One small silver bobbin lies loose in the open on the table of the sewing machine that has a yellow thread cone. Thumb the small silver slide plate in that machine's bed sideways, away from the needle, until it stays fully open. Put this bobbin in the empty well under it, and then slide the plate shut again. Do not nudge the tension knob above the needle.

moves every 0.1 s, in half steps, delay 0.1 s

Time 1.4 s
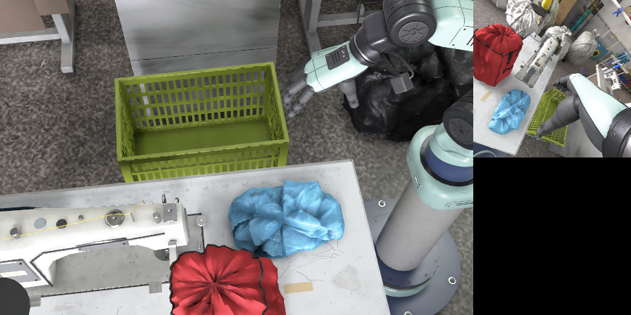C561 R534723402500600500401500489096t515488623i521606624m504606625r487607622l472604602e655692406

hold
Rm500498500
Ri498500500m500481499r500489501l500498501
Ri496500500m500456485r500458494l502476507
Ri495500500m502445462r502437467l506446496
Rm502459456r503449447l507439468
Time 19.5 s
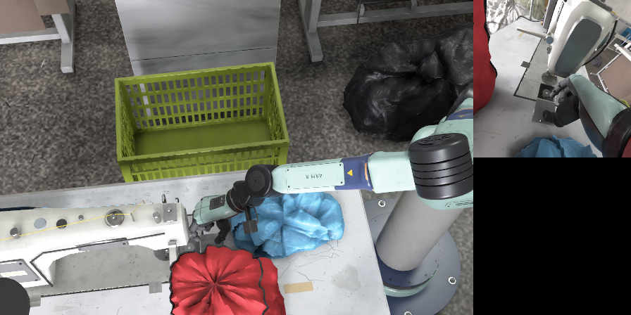C561 R477829379489596474401491508019t515523624i515571625m506543574r490540566l479539560e584726372

hold
hold
R500506500
R500514500
R500518500
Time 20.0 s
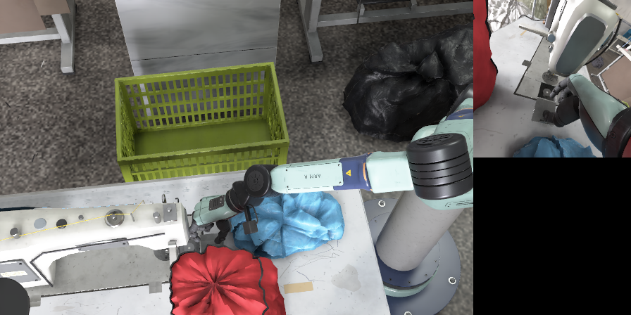C561 R477829379490596475401491507019t515523624i515571625m506543574r490540566l479539560e584727372

R500516500
R497510500497504500500
R496506501497510500500
R491506501496516501500
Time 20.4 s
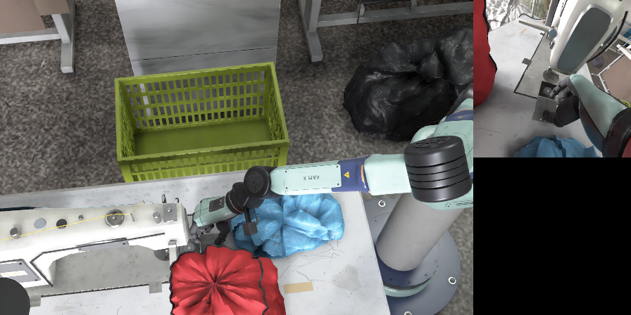C561 R477831379490596475401491507019t515523624i515571625m506543574r490540566l479539560e583728371

R490506503494522502500e501506494
R488506504492526503500e501506494
R488506504491528501500e501506494
R487506502491528501500
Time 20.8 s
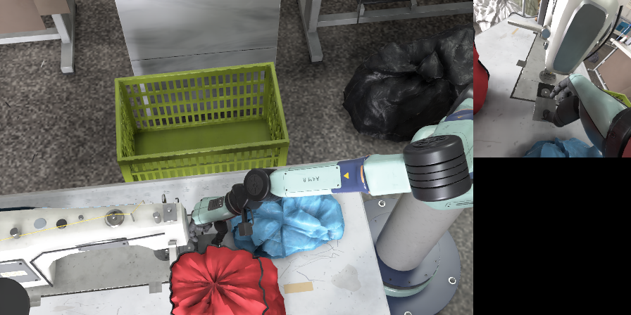C561 R475831380487595473402491517018t515524624i515571625m506543574r490540566l479539560e583728372

R487506502492528503500t499498501
R487506502492528503500
R487506502492530503500t499497501
R485506503492530503500
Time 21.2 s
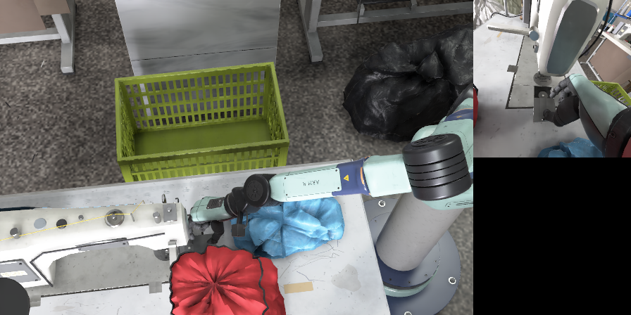C561 R473831380481594471406491532017t515525624i515571625m506543574r490540566l479539560e582727372

R487506502493530505500t499495501
R487506502493528505500
R488506501493528505500
R487506499493528505500t499495501e486498518
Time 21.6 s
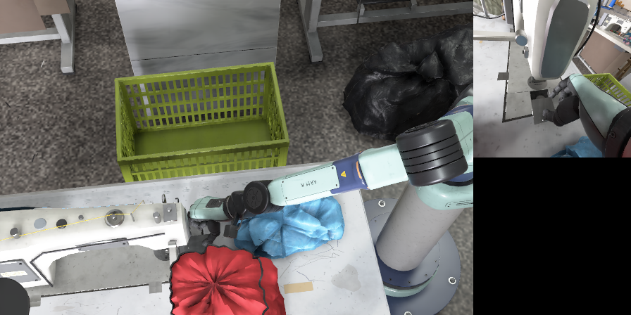C561 R471831381475592470412491547017t516525624i515571625m506543574r490540566l479539560e580724378

R487506499493530505500t499495501e489506505
R489508498493530505500t498495501e494512495
R488508501495530506500t499494501e493512493
R490508500495528506500
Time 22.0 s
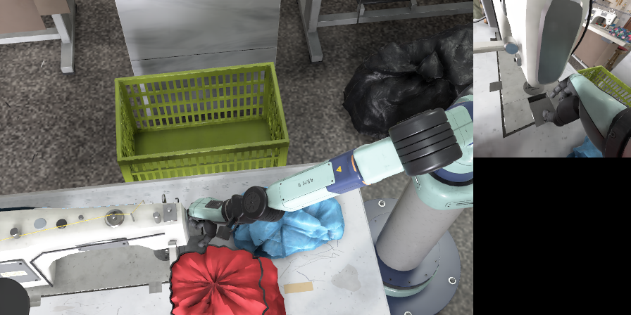C561 R468831382468590471421492561018t515524625i515571625m506543574r490540566l479539560e578723382

R490508500495528506500
R489508498495528506500t498495500
R492508499495526506500
R492508499496522505500
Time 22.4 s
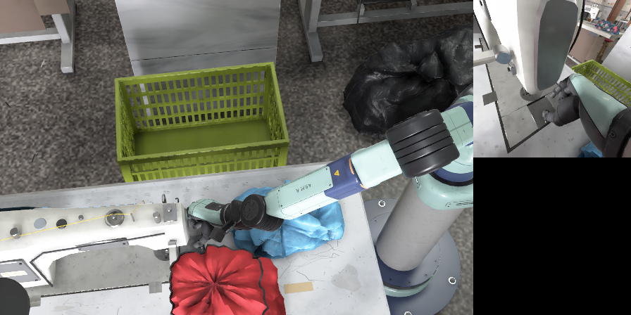C561 R466831382461588473432492573019t516523625i515571625m506543574r490540566l479539560e576724381

R493508497496518505500
hold
hold
R499508498501504502500
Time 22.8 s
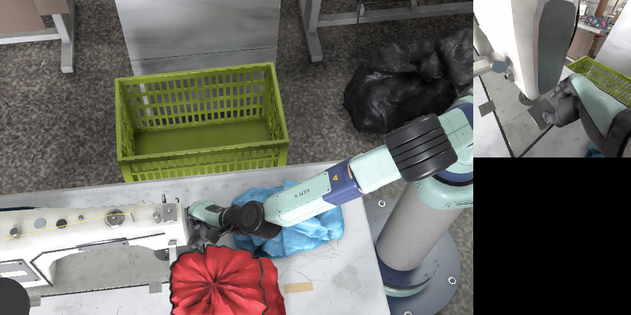C561 R465831382456587475439492579020t515522624i515571625m506543574r490540566l479539560e576725380

hold
Rt499498501
Rt499499501
R500502500
R501490502
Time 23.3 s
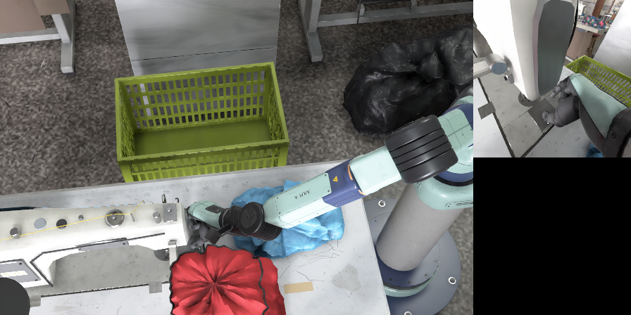C561 R465831382455586476441492580020t515522625i515571625m506543574r490540566l479539560e576726380

R507474510
R516452523t499500499
R526430540t500490499i500511500
R535410559t501488499i500514500
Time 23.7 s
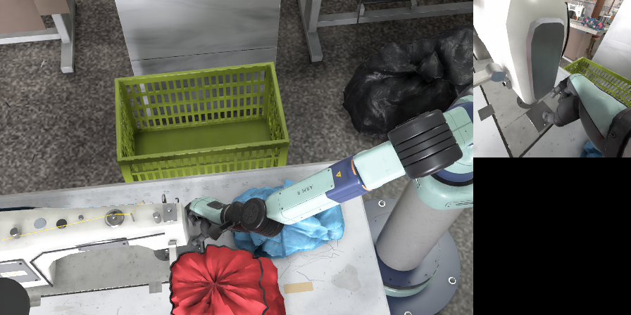C561 R466827384455586477441491580021t514521625i515571625m506543574r490540566l479539560e578723381

R540400570
R540398573i500505500
R538410567
R531424557e542438569
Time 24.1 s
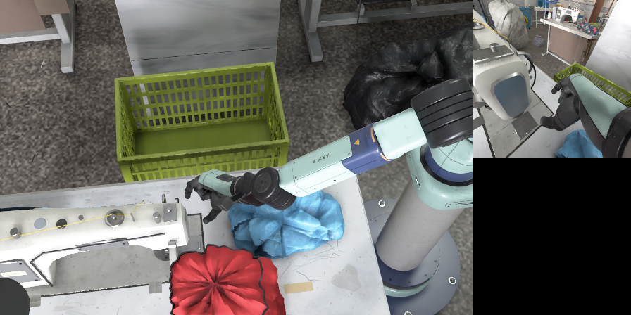C561 R472811394455586477441491580040t515509624i515584625m506543574r490540566l479539560e586711389

R522446541e528456553
R512468523e517474534
Re508490514
hold
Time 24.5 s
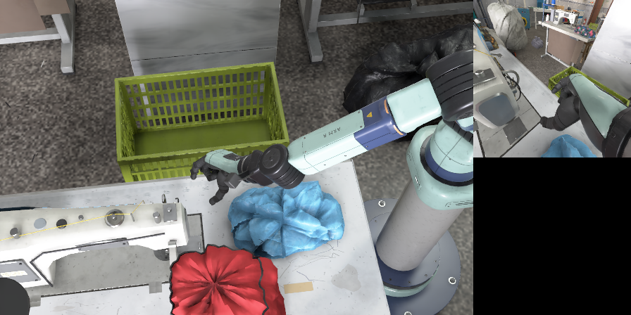C561 R476803400455586477441491580040t515509624i515584625m506543574r490540566l479539560e591703398

hold
hold
hold
hold
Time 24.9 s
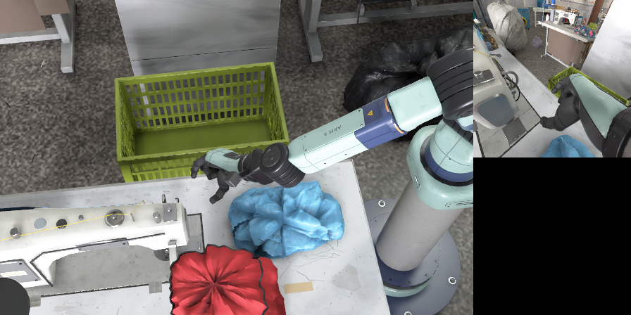C561 R476802401455586477441491580040t515509624i515584625m506543574r490540566l479539560e592702398

hold
hold
hold
hold
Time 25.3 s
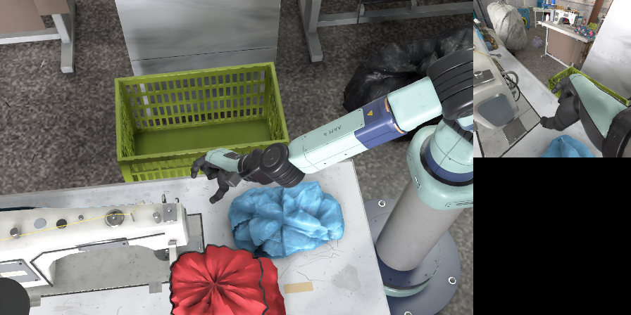C561 R476802401455586477441491580040t515509624i515584625m506543574r490540566l479539560e592702398

done
